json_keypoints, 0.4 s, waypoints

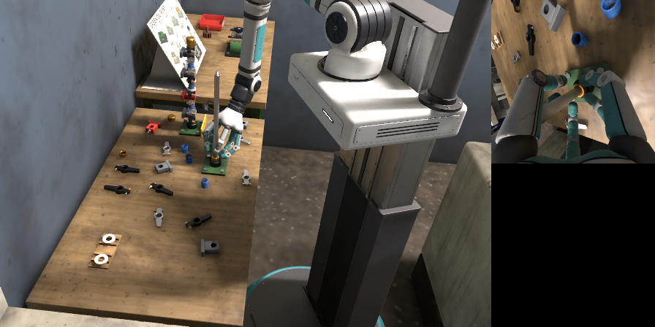R 291 -330 62, 49 32 -81, -87 14 -47, 42, tips 0 -29 146, 28 -9 146, 17 24 147, -17 23 146, -28 -9 147. Base. Camera 596 873 937, -26 -76 -60, -96 28 6
{"arm": {"points": [233.0, -368.1, 159.2, 318.5, -334.4, 76.1, 264.4, -325.9, 46.9], "thumb": [0.0, -29.3, 146.5], "index": [27.9, -8.7, 146.4], "middle": [16.9, 23.5, 147.1], "ring": [-17.0, 23.3, 146.3], "little": [-27.9, -9.1, 146.7]}, "base": [0.0, 0.0, 0.000]}

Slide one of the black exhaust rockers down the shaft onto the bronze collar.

{"arm": {"points": [216.8, -377.3, 188.4, 302.7, -344.1, 105.0, 246.5, -335.5, 75.3], "thumb": [0.0, -31.3, 146.5], "index": [29.3, -9.1, 146.4], "middle": [18.0, 25.0, 146.5], "ring": [-18.1, 25.0, 146.2], "little": [-29.5, -9.5, 146.6]}}
